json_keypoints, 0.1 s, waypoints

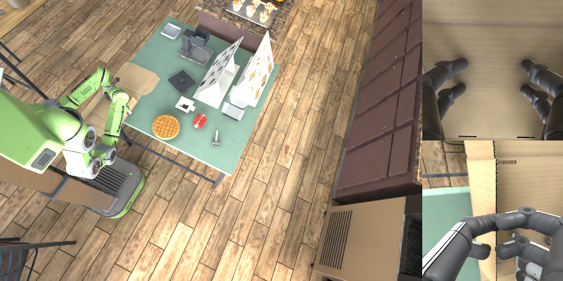R 388 -42 801, 0 26 -97, -2 97 26, 0, tips 2 20 136, 18 11 108, -18 11 108, -18 -11 108. L 466 56 777, 0 0 -100, 1 -100 0, 63, tips 18 42 147, 18 -38 146, -18 -44 146, -18 46 146. Base. Camera -23 -723 2064, 38 7 -92, 43 -90 11
{"right": {"points": [388.6, -73.8, 916.6, 388.3, -52.1, 798.2, 387.9, -32.8, 803.4], "thumb": [2.2, 20.3, 135.6], "index": [18.4, 11.2, 108.3], "middle": [-18.4, 10.9, 107.8], "ring": [-18.4, -11.0, 108.4]}, "left": {"points": [465.6, 55.8, 897.1, 466.3, 14.3, 777.0, 465.6, 97.8, 777.1], "thumb": [18.4, 41.7, 146.9], "index": [18.4, -37.7, 146.0], "middle": [-18.4, -43.7, 146.1], "ring": [-18.4, 46.3, 145.9]}, "base": [0.0, 0.0, 0.000]}

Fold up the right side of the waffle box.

{"right": {"points": [387.6, -93.9, 918.6, 386.3, -72.9, 800.0, 386.1, -53.5, 805.2], "thumb": [1.0, 5.0, 144.9], "index": [18.4, 10.7, 108.0], "middle": [-18.4, 11.0, 107.7], "ring": [-18.4, -11.2, 110.0]}, "left": {"points": [463.5, 55.8, 887.3, 463.9, 11.2, 767.6, 462.6, 99.2, 767.1], "thumb": [18.4, 41.2, 147.0], "index": [18.4, -42.3, 147.0], "middle": [-18.4, -30.1, 146.1], "ring": [-18.4, 49.6, 147.0]}, "base": [0.0, 0.1, -0.001]}
